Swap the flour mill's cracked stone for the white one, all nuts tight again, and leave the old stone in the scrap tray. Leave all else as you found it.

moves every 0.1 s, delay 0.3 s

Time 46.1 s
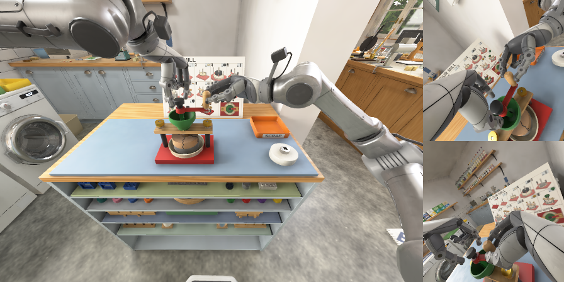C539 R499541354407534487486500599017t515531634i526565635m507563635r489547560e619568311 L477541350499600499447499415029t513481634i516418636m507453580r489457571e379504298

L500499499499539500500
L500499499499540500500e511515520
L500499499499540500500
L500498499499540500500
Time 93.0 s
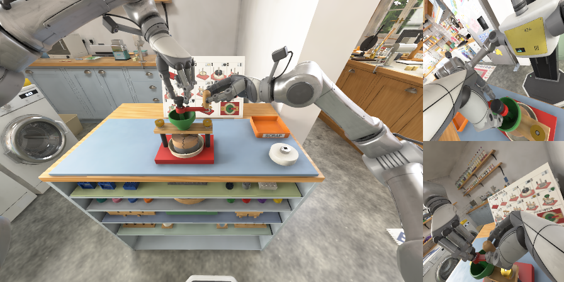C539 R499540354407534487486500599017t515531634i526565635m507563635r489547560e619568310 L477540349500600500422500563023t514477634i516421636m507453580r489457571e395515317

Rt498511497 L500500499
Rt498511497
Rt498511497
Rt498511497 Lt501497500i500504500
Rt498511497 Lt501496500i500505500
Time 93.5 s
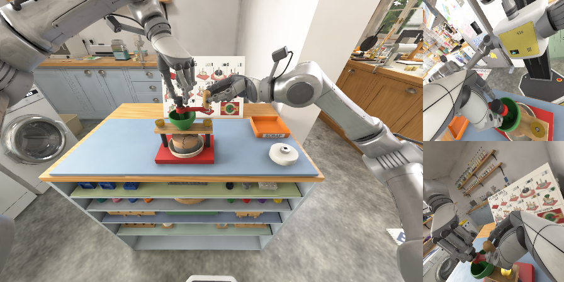C539 R499540354407534487486500599017t515531634i526565635m507563635r489547560e619568310 L477540349499600500424499565023t514477634i516421636m507453580r489457571e396515317

Rt498511497 Li500505500
Rt498511497 Lt501497501i500506500
Rt498511497 Lt501497501i500506500
Rt498511497 Lt501496500i500501499
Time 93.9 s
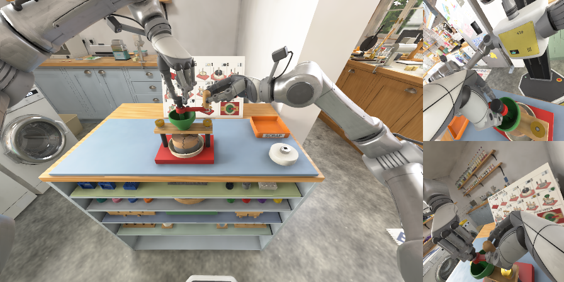C539 R499540354407534487486500599017t515531634i526565635m507563635r489547560e619568310 L477540349499600500424499565018t515473634i516426636m507453580r489457571e396515317

Rt498511497 Lt500498499i500503499
Rt498511497 Lt501494498i501508498
Rt498511497 Lt501491498i502513498m500500497r500500497
Rt498511497 Lt501488497i502514496
Rt498511497 Lt501488497m500500496r500500497
Rt498511497 Lt501488497i501513496m500500497r500500497
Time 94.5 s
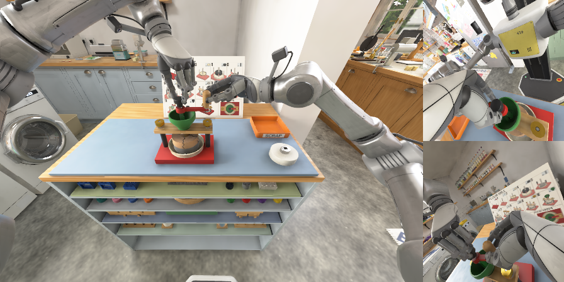C539 R499540354407534487486500599017t515531634i526565635m507563635r489547560e619568310 L477540349499600500424499565014t515471634i516428635m507453580r489457571e396515317

Rt498511497 Lt501488497m500500497r500500497
Rt498511497 Lt501488497m500500497r500500497
Rt498511497 Lt501488497m500500497r500499497
Rt498511497 L500499499500497500500t501488497m500500497r500499497
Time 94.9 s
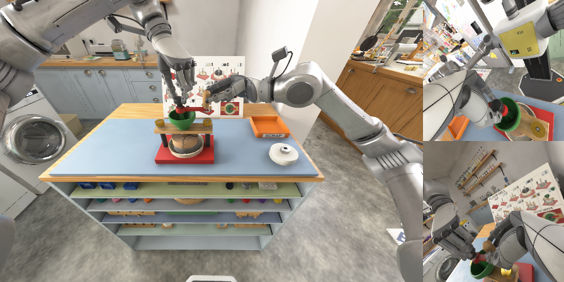C539 R499540354407534487486500599017t515531634i526565635m507563635r489547560e619568310 L477540349499600500424499565014t515471634i516429635m507453575r489457566e396515317

Rt498511497 L500499499500491500500t501488497m500500497r500499497
Rt498511497 L499499499500480500500t501488497i502512497m500500497r500499498e486493488
Rt498511497 L499498499500466500500t501488497m500499498
Rt498511497 L499498498500457500500t501488497m500499498r500498499
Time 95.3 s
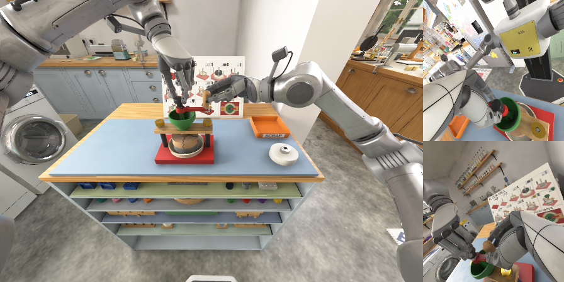C539 R499540354407534487486500599017t515531634i526565635m507563635r489547560e619568310 L477540349499600500421499561014t515471634i516429635m507453571r489456562e395515317

Rt498511497 L499498498501454500500t501488497m500499499e471485469
Rt498511497 L499498498501454499500t501488497
Rt498511497 L500498498501453499500t501488497
Rt498511497 L500498498501453499500t501488497e488479472
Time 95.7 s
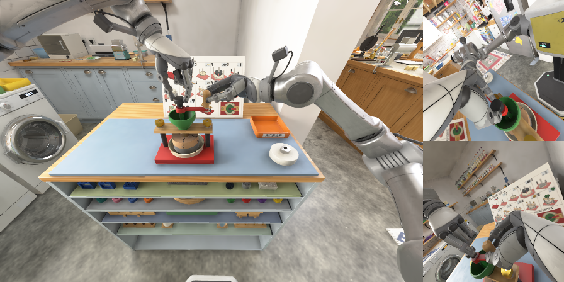C539 R499540354407534487486500599017t515531634i526565635m507563635r489547560e620568310 L477540350498600499401498511014t515471634i516429635m507452568r489453561e385510306

Rt498511497 L500498499501453499500t501488497
Rt498511497 L501498499501454500500t501488497
Rt498511497 L501497499501454500500t501488497
Rt498511497 L501497498501453500500t501488497
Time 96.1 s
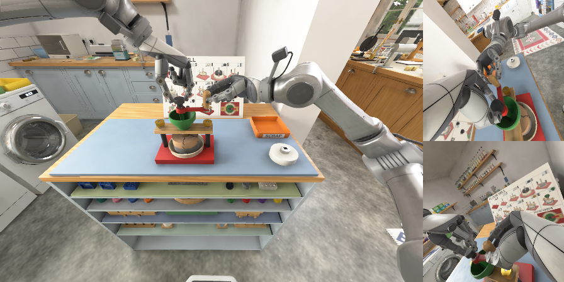C539 R499540354407534487486500599017t515531634i526565635m507563635r489547560e620568311 L477540350499600498415498448014t515471634i516429635m507452568r489453560e379501295

Rt498511497 L501497498502453500500t501488497e521477501
Rt498511497 L501497498502453501500t501488497
Rt498511497 L501497499501453501500t501488497
Rt498511497 L502497499501460501500t501488497
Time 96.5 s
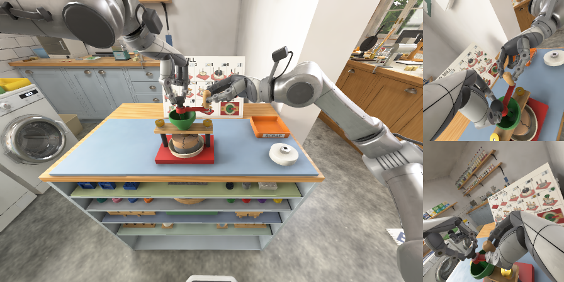C539 R499540354407534487486500599017t515531634i526565635m507563635r489547560e620568310 L477539350501600498465498406015t515471634i516429635m507452568r489453560e384493292

Rt498511497 L501497499501472501500t501488497e528482506
Rt498511498m500496499 L500497498501484501500t501488497
Rt498511498 L500497498t501488497
Rt498511497 Lt501488497
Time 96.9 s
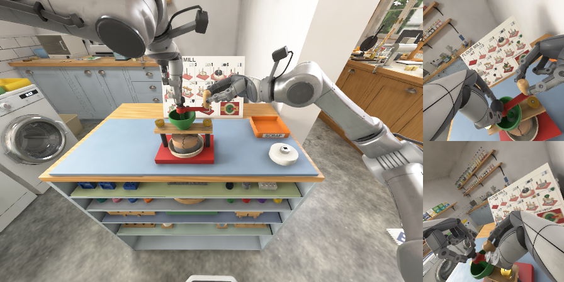C539 R499540354407533487486500599017t515531634i526565635m507563635r489547560e619568310 L477539350501600499519499402015t515471634i516429635m507452568r489453560e395485295

Rt498511497i499495498 Lt501488497
Rt498511497 Lt501488497
Rt498511497 Lt501488497
Rt498511497 Lt500488497
Rt498511497 Lt500488497
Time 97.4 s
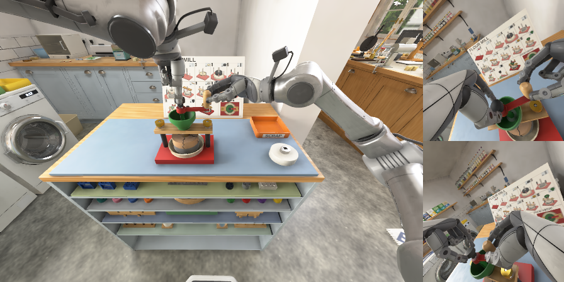C539 R499540354407534487486500599017t515531634i526565635m507563635r489547560e619568310 L477539350501600500524500403015t515471634i516429635m507452568r489453560e397483295

Rt498511497 Lt500488497
Rt498510497 Lt500494499i501506499
Rt498510497 Lt500499500i500501500
Rt498511497 Lt500501500i500499500
Rt498511497
Rt498511497 Lt500501500i500499500
Rt498511498 Lt500501500
Rt498511498 Lt499504500i500495500m500500501
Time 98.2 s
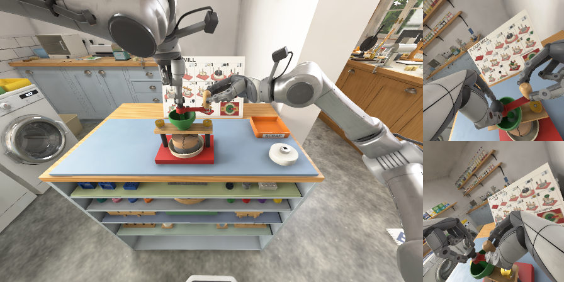C539 R499540354407534487486500599017t515531634i526565635m507563635r489547560e619568310 L477539350501600500524500403017t515473634i516427636m507452568r489453560e397483295

Rt498511498 Lm500501506r500502505
Rt498511497m499495498 Lr500503507
Rt498511497 Lm500500507r500503507
Rt498511497 Lm499500506r500501506
Rt498511497 Lm499500505
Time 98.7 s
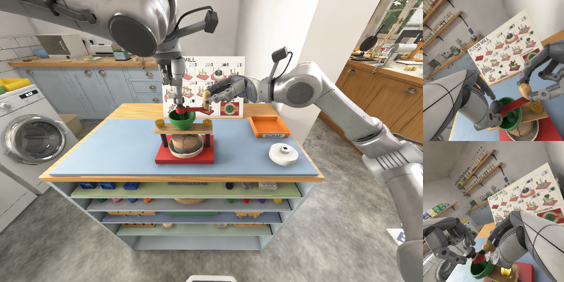C539 R499540354407534487486500599017t515531634i526565635m507563635r489547560e619568311 L477539350501600500524500403023t514476634i516423636m507453573r489455565e397483295

Rt498511497m500496498 L499499499500503500500
Rt498511497 L499499499500509500500m500500502r500500501
Rt498511497 L499500499500520500500
Rt498511497 L499500498500533500500
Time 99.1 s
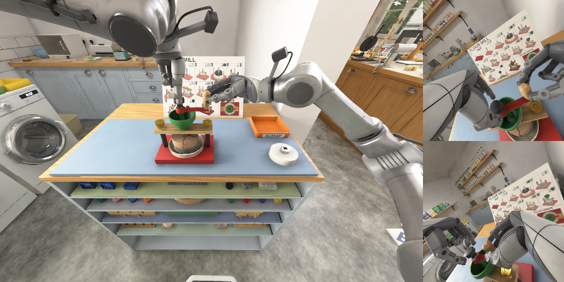C539 R499540354407534487486500599017t515531634i526565635m506563635r489547560e619568311 L477539350501600500523500403023t514477634i516422636m506453579r489456571e397483295

Rt498510497 L499499498500542499500
Rt497510497 L498499499500546499500e469525493
Rt497511497 L498500500500547499500
Rt497511497 L500500499500547499500
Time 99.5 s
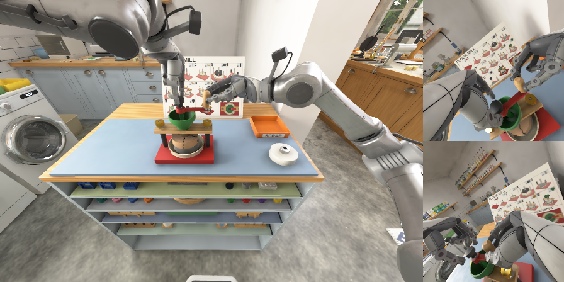C539 R499540354407534487486500599017t515531634i526565635m506563635r489547560e619568311 L477539350500600499482499402023t514477634i516422636m507453580r489457571e387490294

Rt497511497 L500499499500546499500
Rt497511497 L500499500500546499500
Rt497511497 L500499500499546499500e503519519
Rt497511497 L500499499499547499500
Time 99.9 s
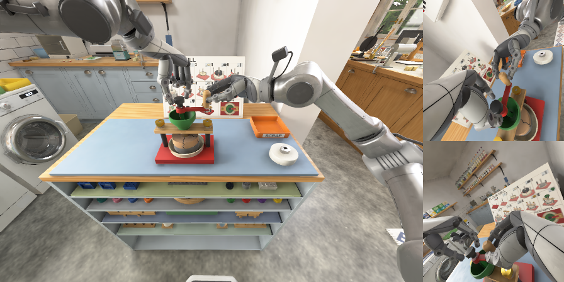C539 R499540354407534487486500599017t515531634i526565635m506563635r489547560e620568311 L477539350499600499425499434023t514477634i516422636m507453580r489457571e379499293

Rt497511498 L500499498499547500500
Rt497511498 L500499498499547500500e523519534
Rt497511497 L501499499499547500500
Rt497511497 L501499499499547500500
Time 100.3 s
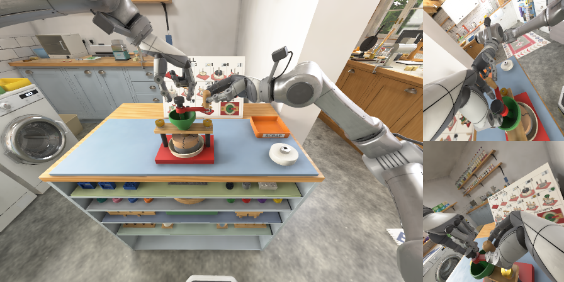C539 R499540354407534487486500599017t515531634i526565635m506563635r489547560e619568311 L477539350499600500400499494023t514477634i516422636m507453580r489457571e382507302

Rt497511497 L501500499499540500500e533512530
Rt497511497 L501500498499528500500
Rt497511497 L500499498499516501500
Rt497511497 L500499498500507501500
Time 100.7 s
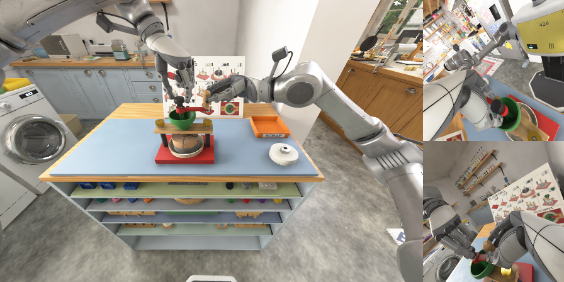C539 R499540354407534487486500599017t515531634i526565635m506563635r489547560e619568310 L477539349500600501416500554023t514477634i516422636m507453580r489457571e393513314

Rt497511497i500495499
Rt497511497
Rt497511497 L499499498
Rt497510497 Lt501496500i500505500
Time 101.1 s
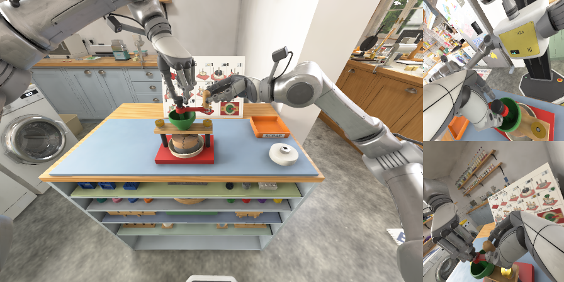C539 R499540354407534487486500599017t515531634i526565635m506563635r489547560e619568310 L477539349500600501424499565023t514477634i516422636m507453580r489457571e396514317

Rt497510497 Lt501495500i500506500
Rt497511497 Lt501495500i500506500
Rt497511497 Lt501496500i500506500
Rt497511497 Lt500499500i500506500
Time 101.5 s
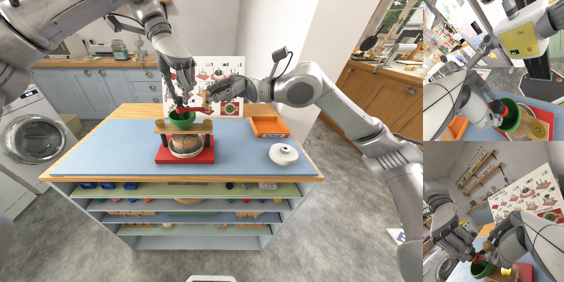C539 R499540354407534487486500599017t515531634i527565636m506563635r489547560e619568310 L477539349499600500424499565019t515474634i516425636m507453580r489457571e396514317

Rt497511497 Lt500498499i500504499
Rt497511497 Lt501493499i501507498m500500499r500500499
Rt497511497 Lt501488497i501510496m500500496r500500497
Rt497511497 Lt501487497i502511497
Rt497511497 Lt501487497i502512497m500500497r500500497
Rt497511497 Lt501488497m500500497r500500497
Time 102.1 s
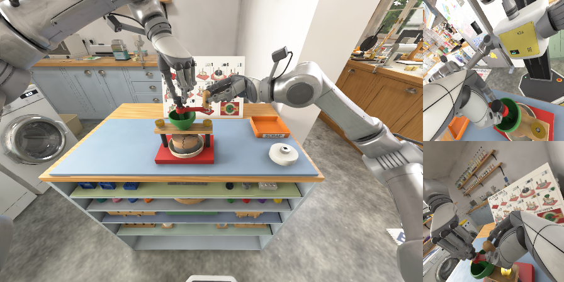C539 R499540354407534487486500599017t515531634i527565636m506563635r489547560e619568310 L477539349499600500424499565015t515472634i516429636m507453579r489457571e396514317

Rt497511497 Lt501488498m500500497r500500497
Rt497511497 Lt501488497m500500497r500500497
Rt497511497 L500499499500497500500t501488497m500500497r500499497
Rt497511497 L500499499500491500500t501488497m500500497r500499497
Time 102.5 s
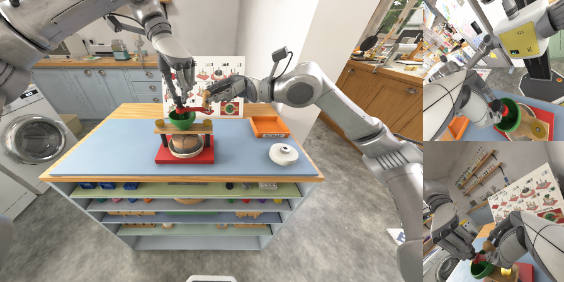C539 R499540354407534487486500599017t515531634i527565636m506563635r489547560e619568310 L477539349499600500424499565014t515471634i517429636m507453575r489456566e396514317

Rt497511497 L499499499500480500500t501488497m500500497r500499497
Rt497511497 L499499498500466500500t501488497m500500497r500499498e476491479
Rt497511497 L499499498500457500500t501488497m500499498
Rt497511497 L499498498501454499500t501488497m500499498r500498499
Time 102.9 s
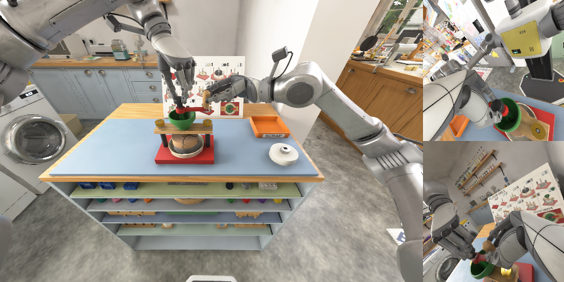C539 R499540354407533487486500599017t515531634i527565636m506563635r489547560e619568310 L477539349499600500419499558014t515471634i517429636m507453571r489456562e393513315

Rt497511497 L499499499501454499500t501488497m500499499e476482468
Rt497511497 L499498499501454499500t501488497
Rt497511497m500496499 L500498498501454499500t501488497
Rt497511497i499494498 L500498498501453499500t501488497
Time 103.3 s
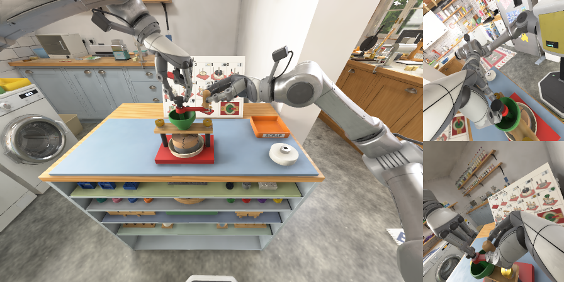C539 R499540354407534487486500599017t515531634i527565636m506563635r489547560e620568310 L477539349498600499400499503014t515471634i517429636m507452568r489454561e382507302

Rt497511497 L501498498501453500500t501488497
Rt497511497 L501498498501454500500e509478490
Rt497511497 L501498499501454500500
Rt497511497 L501498499501453500500
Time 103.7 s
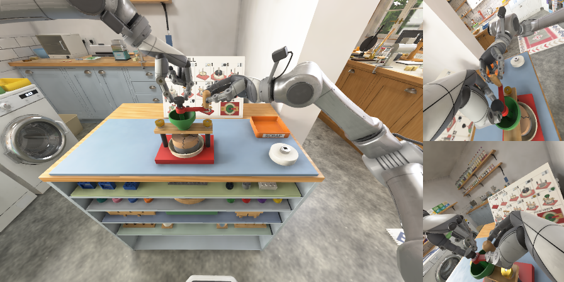C539 R499540354407534487486500599017t515531634i527565636m507563635r489547560e620568310 L476539350500600498420499441014t515471634i517429636m507452568r489453560e379499293

Rt497511497 L501498499501453501500
Rt497511497 L501498499501453501500e536473508
Rt497511497 L501498499501460501500
Rt497511497 L501498499501472501500
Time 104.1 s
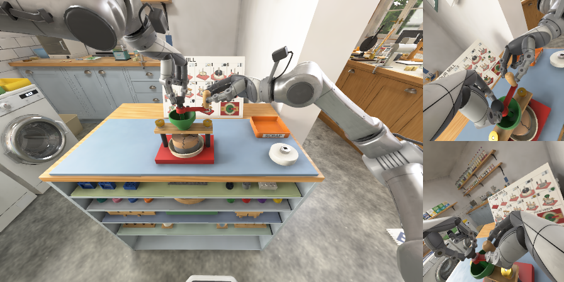C539 R499540354407534487486500599017t515531634i527565635m507563635r489547560e620568311 L477539350501600498473498404014t515471634i517430636m507452568r489453560e387490292

Rt497511497 L500499499501484501500
Rt497511497
Rt497511497
Rt497511497
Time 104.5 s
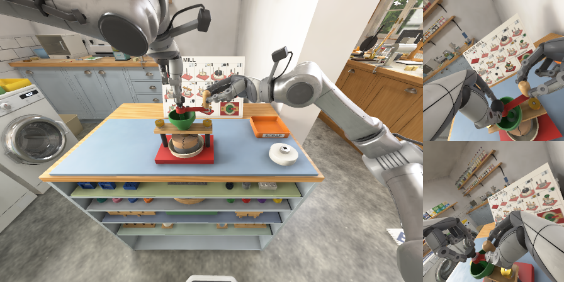C539 R499540354407533487486500599017t515531634i527565635m507563635r489547560e619568311 L476539350501600499522499402014t515471634i517430636m507452568r489453560e396483294

Rt497511497
Rt497511497
Rt497511497
Rt497511497
Rt497511497
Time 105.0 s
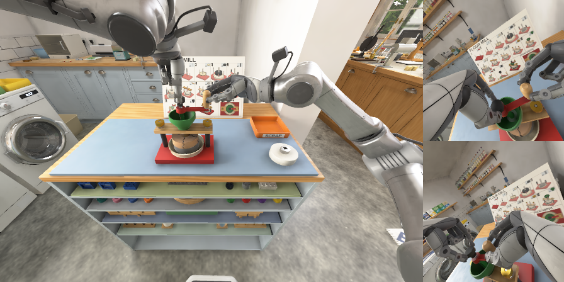C539 R499540354407534487486500599017t515531634i527565635m507563635r489547560e619568311 L476539350501600500524499403014t515471634i517430636m507452568r489453560e397482294

Rt497511497 L500498499
Rt497511497 L500496499
Rt497511497 L500494499
Rt497511497 L500494498
Rt497511497i498494498 L499493498
Rt497511497 L499493499
Rt497511497 L499493499
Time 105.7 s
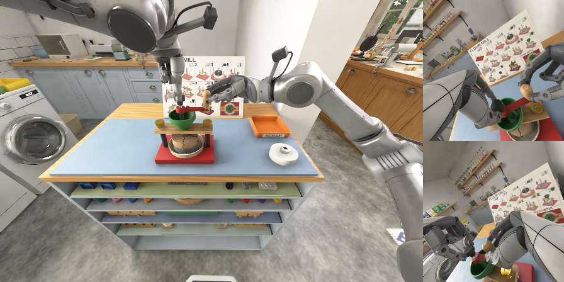C539 R499540354407534487486500599017t515531634i527565635m507563635r489547560e619568311 L477537350501600500524499403014t515471634i517430636m507452568r489453560e397482294

Rt497511497 L500494499
Rt497511497 L500494499
Rt497511497 L500494499
Rt497511497 L500495499
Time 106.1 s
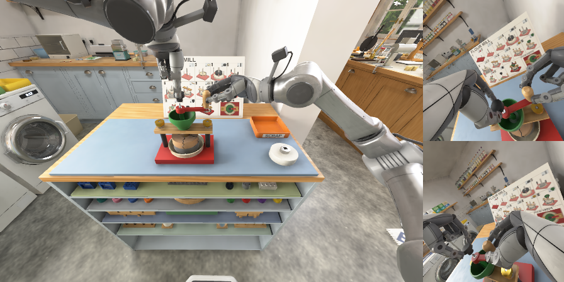C539 R499540354407534487486500599017t515531634i526565635m507563635r489547560e619568311 L477535350501600500524499403014t515471634i517430636m507452568r489453560e397481293

Rt497511497
Rt497511497
Rt497511497
Rt497511497
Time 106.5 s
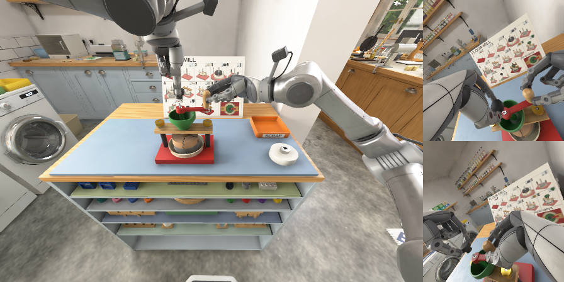C539 R499540354407534487486500599017t515531634i526565635m507563635r489547560e619568311 L477533350501600500524499403014t515471634i517430636m507452568r489453560e398481293

Rt497511497 L499499499
Rt497511497 L495498498500501500500
Rt497511497 L490498498500503500500
Rt497511497 L480497498500507500500
Rt497511497 L470496499500510500500
Rt497511497 L462499498500513500500e462518480
Rt497511497 L457503497500515500500
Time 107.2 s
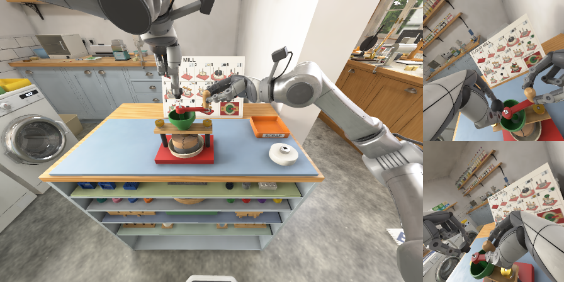C539 R499540354407533487486500599017t515531634i526565635m507563635r489547560e619568311 L474533350501600500521499402014t515471634i517430636m507452568r489453560e393483291

Rt497511497 L456509497500516500500
Rt497511497 L457513497500515500500
Rt497511497 L459515497500515500500
Rt497511497 L460515496499516500500
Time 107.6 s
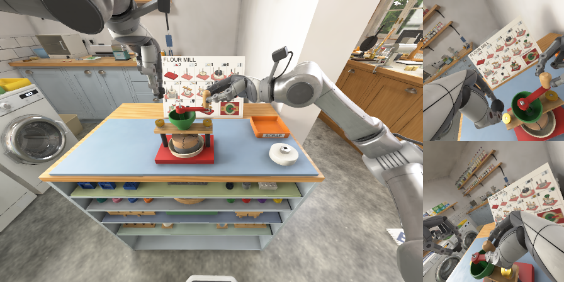C539 R499540354407534487486500599017t515531634i526565635m507563635r489547560e619568311 L459533350500600500502499400014t515471634i517430636m507452568r489453560e376492281

Rt497511497 L459515496499516500500
Rt497511497 L459516497500516500500
Rt497511497 L459517498500516500500
Rt497511497 L460519499500515500500
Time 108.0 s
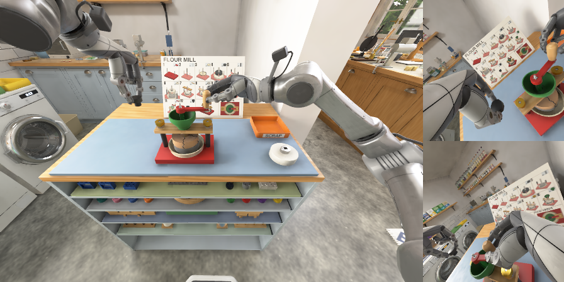C539 R499540354407534487486500599017t515531634i526565635m507563635r489547560e620568311 L442540349500600499479499402014t515471634i517430636m507452568r489453560e363503270

Rt497511497 L464524499500515500500
Rt497511497 L468530499500514500500
Rt497511497 L474535499500512500500
Rt497511497 L480539498500510500500
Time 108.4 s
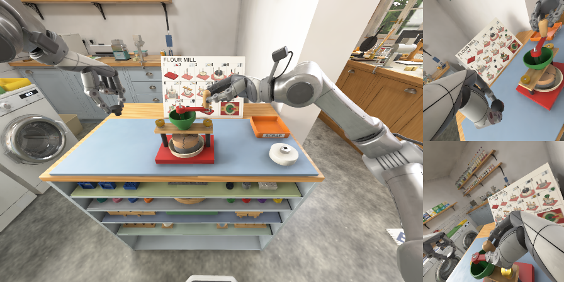C539 R499540354407534487486500599017t515531634i526565635m507563635r489547560e620568311 L425548348500600499458499409014t515471634i517430636m507452568r489453560e355512258

Rt497511497 L485542498500509500500
Rt497511497 L488544498500507500500
Rt497511497i499495498 L490540498501506500500
Rt497511497 L492535497501505500500
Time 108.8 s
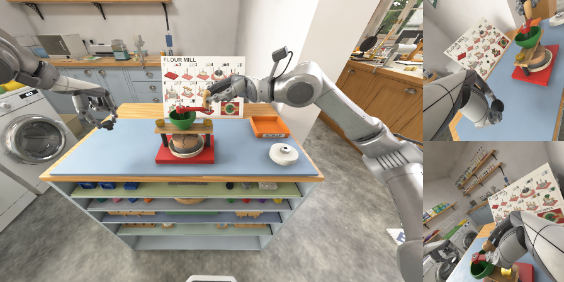C539 R499540354407534487486500599017t515531634i526565635m507563635r489547560e620568311 L415563348500600499443499418014t515471634i517430636m507452568r489453560e353517253

Rt497511497 L494525498500504500500
Rt497511497 L497515498500503500500
Rt497511497 L499506499
Rt497511497
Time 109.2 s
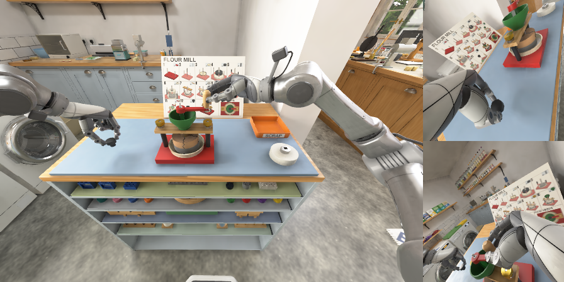C539 R499540354407534487486500599017t515531634i526565635m507563635r489547560e620568311 L411580348500600499436499423014t515471634i517430636m507452568r489453560e352520252

Rt497511497
Rt497511497m500495498
Rt497511497
Rt496511497
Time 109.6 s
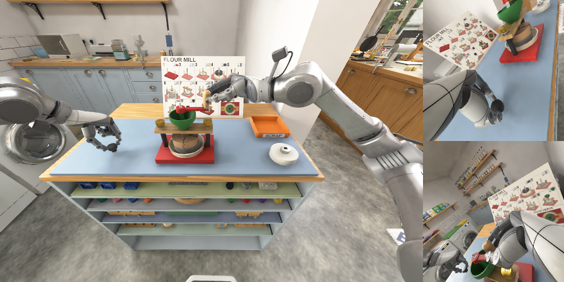C539 R499540354407534487486500599017t515531634i526565635m507563635r489547560e620568311 L410582348500600499435499424014t515471634i517430636m507452568r489453560e352520252

Rt496511497 L501499499
Rt496511497 L502499499
Rt496511497
Rt496511497
Rt496511497
Rt496511497
Rt496511497
Rt496511497
Rt496511497 L501501499
Rt496511497 L501503499
Rt496511497 L501504499e502497504
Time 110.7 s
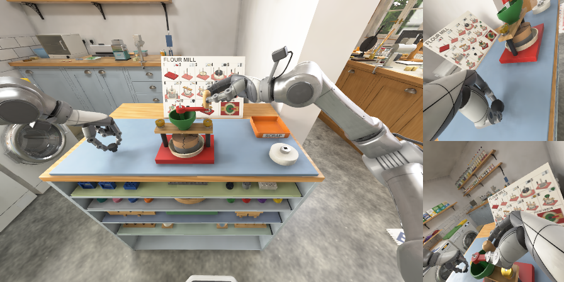C539 R499540354407534487486500599017t515531634i526565635m507563635r489547560e620568311 L410582348500600499435499424014t515471634i517430636m507452568r489453560e352520252

Rt496511497 L500504499
Rt496511497 L500503500
Rt496511497 L500504499
Rt496511497 L501503499
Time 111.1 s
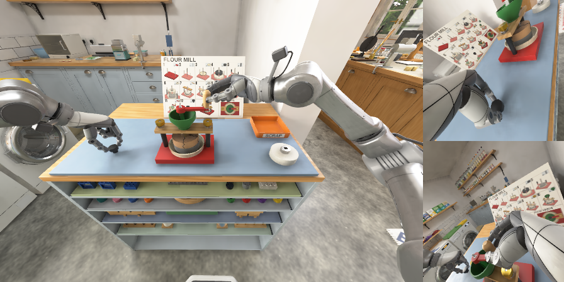C539 R499540354407534487486500599017t515531634i526565635m507563635r489547560e620568311 L410584348500600499435500424014t515471634i517430636m507452568r489453560e352519253

Rt496511497 L501503499
Rt496511497 L501503499
Rt496511497 L501498499
Rt496511497
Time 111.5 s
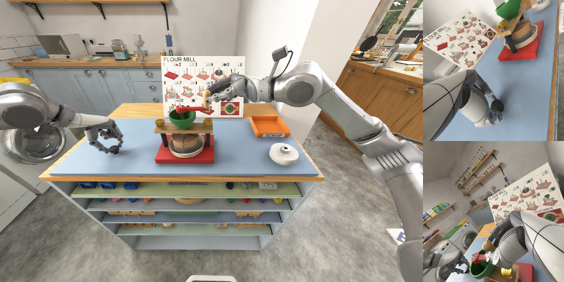C539 R499540354407534487486500599017t515531634i526565635m507563635r489547560e620568311 L410586348500600499435499424014t515471634i517430636m507452568r489453560e352519253

Rt496511497 L500499499
Rt496511497
Rt496511497
Rt496511497i500495499
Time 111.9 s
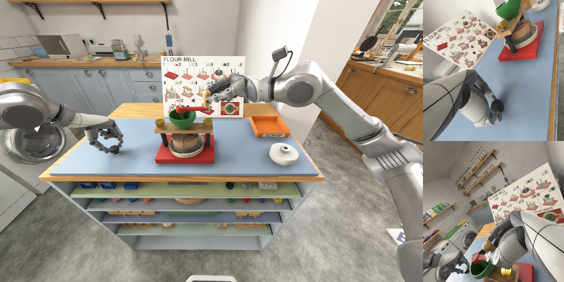C539 R499540354407534487486500599017t515531634i526565635m507563635r489547560e620568311 L410585348500600499435499424014t515471634i517430636m507452568r489453560e352519253

Rt496511497 Lt501494499i500506499
Rt496511497 Lt500499500i500501500
Rt496511497 Lt500501500i500499500
Rt496511497
Rt496511497 Lt500501500i500499500
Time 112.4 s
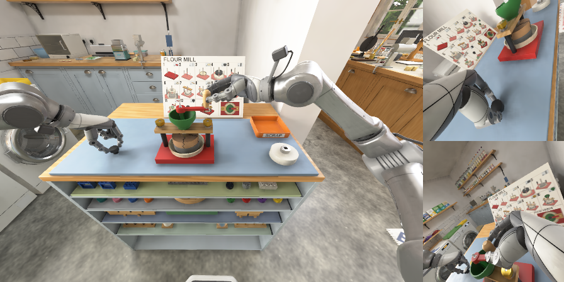C539 R499540354407534487486500599017t515531634i527565636m507563635r489547560e620568311 L410585348500600499435499424015t515471634i516429636m507452568r489453560e352519253

Rt496511497 Lt500501500
Rt496511497 Lt499505500i500495500m500500501
Rt496511497 Lt499508500i500491500m500501506r500502505
Rt496511497 Lt499508500i500491500m500502508
Rt496511497 Lm500502508r500501506
Rt496511497 Lm500500506r500501506
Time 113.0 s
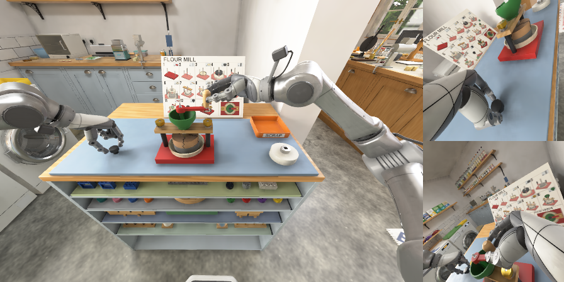C539 R499540354407534487486500599017t515531634i527565636m507563635r489547560e620568311 L410585348500600499435499424023t514477634i517423636m507452570r489454561e352519253

Rt496511497 Lm500499504r500501505
Rt496511497 Lr500501504
Rt497511497
Rt497511497 Lm500500501
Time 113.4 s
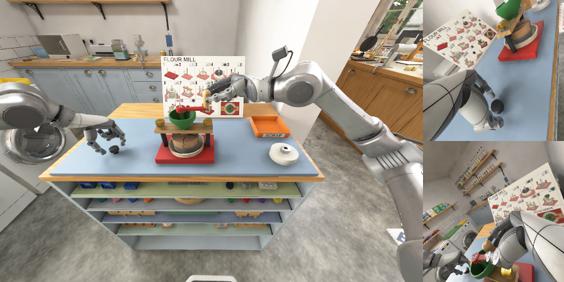C539 R499540354407534487486500599017t515531634i527565636m507563635r489547560e620568311 L410585348500600499435499424030t513482634i516417636m507453579r489456570e352519253

Rt497511497
Rt497511497
Rt497511497
Rt497511497
Rt497511497 L501496499
Rt497511497 L501492499
Rt497511497 L501484499
Rt497511497 L501475499500501501500
Rt497511497 L506467499
